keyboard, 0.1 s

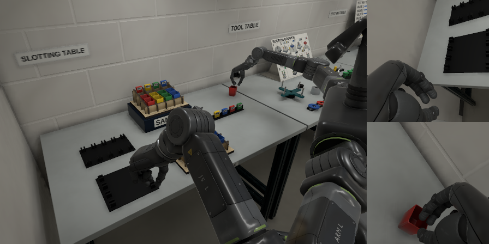R 322 551 1330, 0 100 0, -86 0 50, 10, tips 15 34 124, 23 59 125, 6 60 125, -10 40 66, -21 39 60. L -81 431 415, 0 100 0, 93 0 -36, 10, tips 15 -34 125, 24 -59 125, 6 -59 126, -10 -40 66, -21 -39 60. Base. Camera 634, -1 53 85, 100 1 0

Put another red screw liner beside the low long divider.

R> a1 f4 s1 L> x1
